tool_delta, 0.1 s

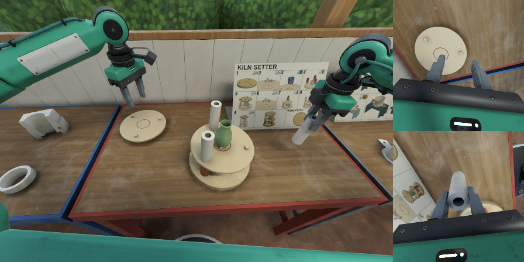R 375 328 348, 1 100 0, -14 0 -99, 35. L -209 292 432, 0 100 0, -41 0 -91, 50. Base. Camera 1346, 0 73 69, 100 0 0

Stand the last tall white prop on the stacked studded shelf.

R441522476500499500490 L500500500500500500500 B500500500
